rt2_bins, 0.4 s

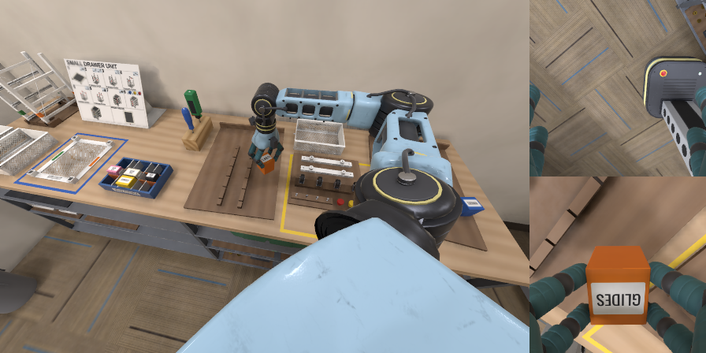R 430 -342 931, 0 0 -100, -12 -99 0, 39, tips 18 -27 130, 19 28 131, -19 28 131, -19 -27 131. L 377 425 1143, 0 0 -100, 0 -100 0, 112, tips 19 66 131, 19 -66 131, -19 -66 131, -19 66 131. Base. Head -42 53. Camera 107 -51 1399, 45 -40 -80, -66 -75 0

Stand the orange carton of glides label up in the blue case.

0 128 128 128 128 128 128 200 128 128 128 128 128 128 128 128 128 128 128 128 128 128 128 128 128 128 0 128 128 128 128 128 128 128 128 128 128 128 128 189 180 128 128 128
